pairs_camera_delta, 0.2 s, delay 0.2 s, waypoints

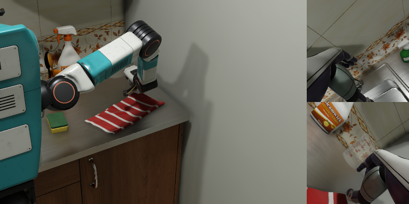R -100 -82 2045, -6 40 91, -45 -83 34, 28, tips 15 15 122, 15 80 123, 6 36 87, -9 31 79, -18 32 70. L -636 -211 1721, -3 84 54, 53 47 -70, 93, tips 15 10 122, 21 -103 119, 4 -105 123, -13 -106 119, -28 -102 98. Camera 1086, 3 -84 -54

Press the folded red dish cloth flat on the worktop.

R: position x=+0 y=+10 z=+6 rotation rx=+0.1 ry=+0.0 rz=+0.0 grip=+1 thumb thumb_x=+0 thumb_y=+0 thumb_z=+0 index index_x=+0 index_y=+0 index_z=+0 middle middle_x=+0 middle_y=+0 middle_z=+0 ring ring_x=+0 ring_y=+0 ring_z=-1 little little_x=+0 little_y=+0 little_z=+1 | L: position x=-1 y=+0 z=-1 rotation rx=+0.1 ry=+0.0 rz=+0.0
